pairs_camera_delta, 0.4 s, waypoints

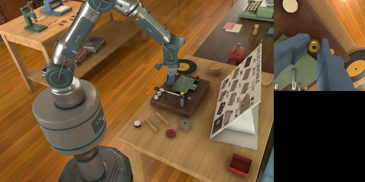R 180 -65 1312, 9 59 80, -5 -80 59, 19. Base. Camera 876, -10 -77 -63

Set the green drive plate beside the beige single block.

position x=+1 y=+4 z=+14 rotation rx=+2.8 ry=+21.6 rz=+17.4 grip=-6 | base forward=+0 left=+0 turn_left=+0.0
